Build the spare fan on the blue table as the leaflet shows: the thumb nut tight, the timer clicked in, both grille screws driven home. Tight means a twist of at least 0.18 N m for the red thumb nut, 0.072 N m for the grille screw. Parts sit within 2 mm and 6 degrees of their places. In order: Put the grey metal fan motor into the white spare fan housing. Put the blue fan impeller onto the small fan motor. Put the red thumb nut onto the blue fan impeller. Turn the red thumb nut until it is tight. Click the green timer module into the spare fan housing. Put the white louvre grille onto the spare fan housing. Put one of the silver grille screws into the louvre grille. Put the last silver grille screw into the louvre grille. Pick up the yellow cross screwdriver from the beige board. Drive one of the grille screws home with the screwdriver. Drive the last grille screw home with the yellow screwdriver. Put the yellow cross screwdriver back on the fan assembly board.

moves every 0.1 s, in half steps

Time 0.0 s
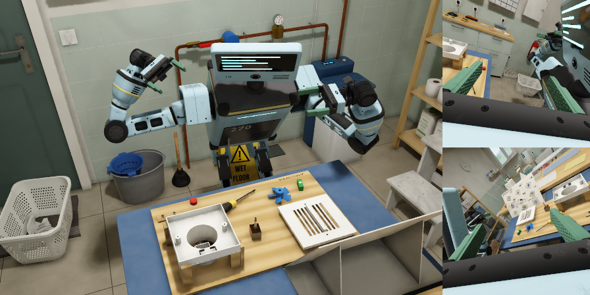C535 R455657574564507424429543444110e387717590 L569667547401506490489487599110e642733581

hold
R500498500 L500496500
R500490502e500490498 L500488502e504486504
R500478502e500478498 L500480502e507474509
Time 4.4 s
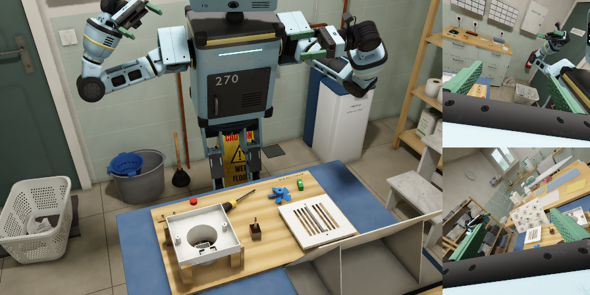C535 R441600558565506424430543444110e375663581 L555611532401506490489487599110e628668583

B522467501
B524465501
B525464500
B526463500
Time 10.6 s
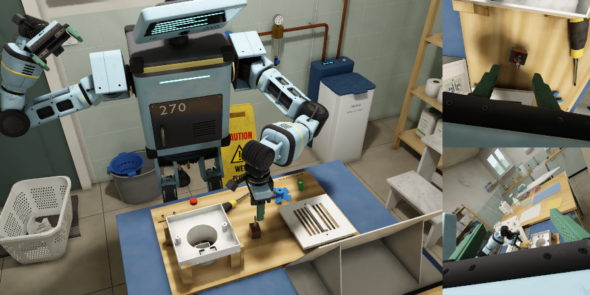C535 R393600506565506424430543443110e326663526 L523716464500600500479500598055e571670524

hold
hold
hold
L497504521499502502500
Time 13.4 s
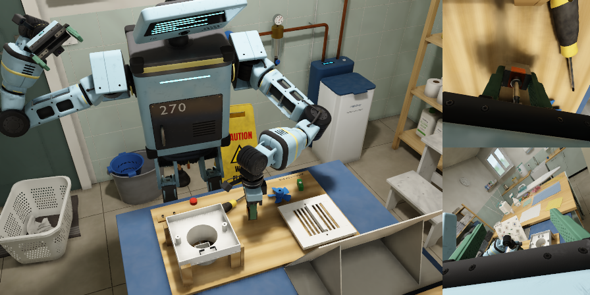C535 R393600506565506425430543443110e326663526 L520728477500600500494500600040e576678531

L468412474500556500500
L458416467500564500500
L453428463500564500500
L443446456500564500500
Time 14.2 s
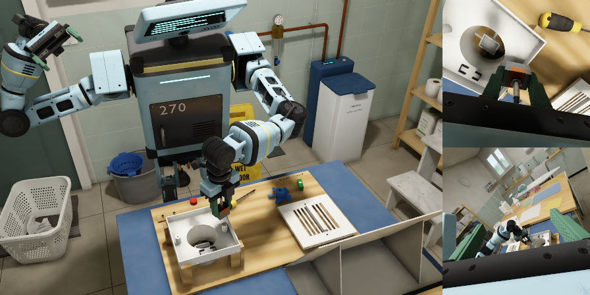C535 R393600505565506424430543443110e326663526 L494708457500600501580500560040e551662512

L424502440500560500500
L441502455498546499500
L461500471497530501500
L483500483497516501500
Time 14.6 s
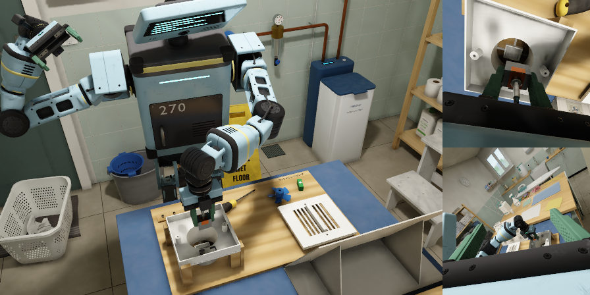C535 R393600505565506424430543443110e326663526 L482708449500600500594500533040e534659507

hold
hold
hold
L496514500
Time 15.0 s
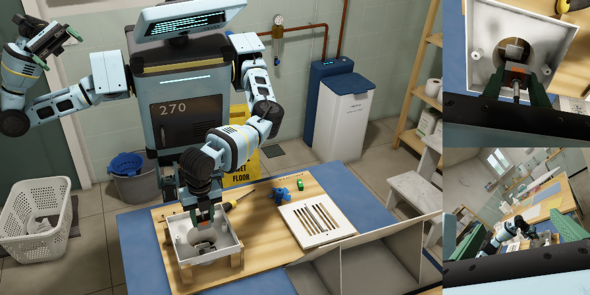C535 R393600505565506424430543443110e326663526 L482709448500600500595500532040e533659507

L493530501
L492552503
L495566502
L497578501
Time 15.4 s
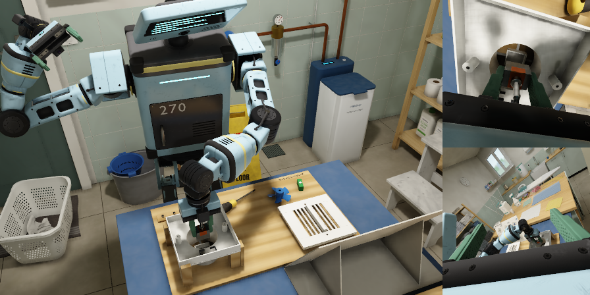C535 R393600505565506425430543443110e326663526 L481719449500600500595500532040e531664508

L498576499
L498560499
L500540500
L500526500
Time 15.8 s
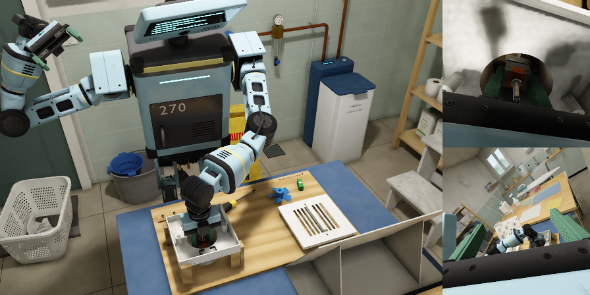C535 R393600505565506424430543443110e326663526 L481734448500600500595500533040e529670509

L499522502
L500518500
L500516500
hold
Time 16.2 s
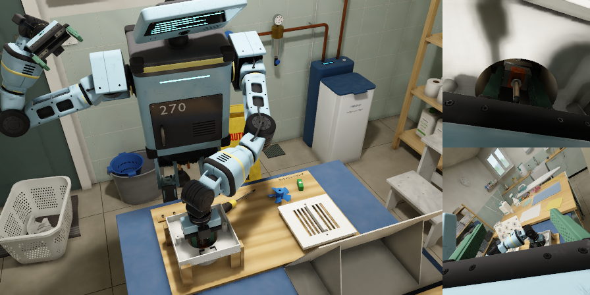C535 R393600506565506425430543443110e326663526 L481737448500600500595501532040e528672509

hold
hold
hold
L500504500
L500502500501500498515
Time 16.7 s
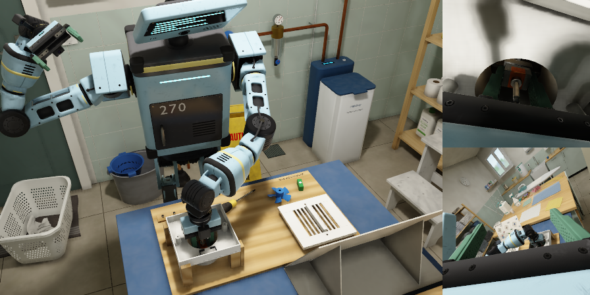C535 R393600506565506425430543443110e326663526 L481737448500600500595501533040e528672509

L500502500501500498509
hold
hold
L502496501
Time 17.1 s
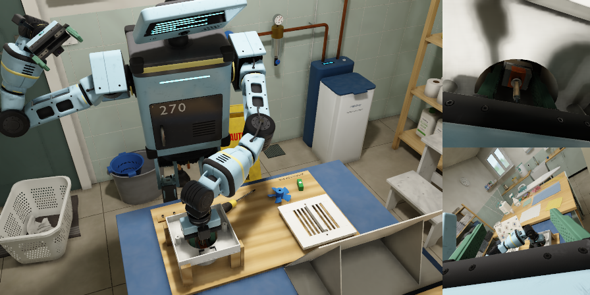C535 R393600505565506424430543443110e326663526 L481737448500600500595500532049e527672509

L502482501
L500466500
L500442500
L500422500
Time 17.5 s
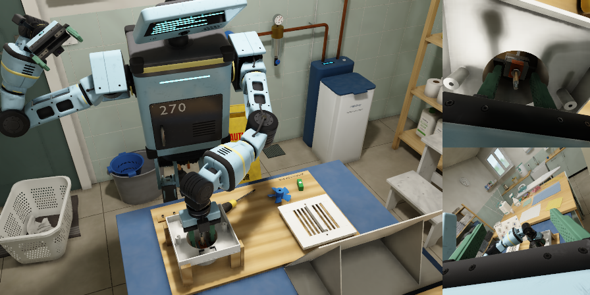C535 R393600505565506425430543443110e326663526 L481727448500600500595500532049e529669508

L502414501e514466493
L507422508499494502500
L529450529498476504500
L552478549497456507500
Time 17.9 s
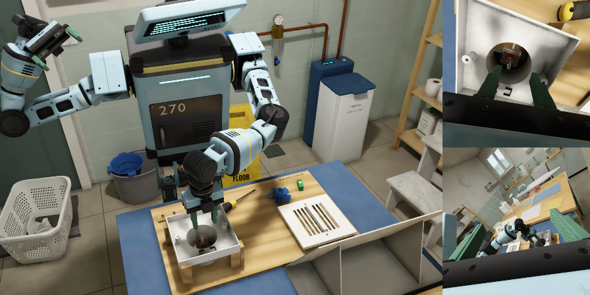C535 R393600505565506425430544443110e326663526 L485713452499600498590502544049e537663508

L567496564495444511500
L575502572495438511500
L576506573496436514500
L575508575496436514497
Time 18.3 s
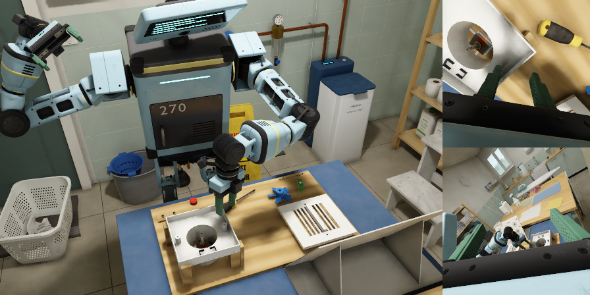C535 R393600505565506425430543443110e326663526 L501713467491599491560512579047e563669518

L577508576498436514500
L577510576499436517500
L576512573501436518500
L576514573502436519500
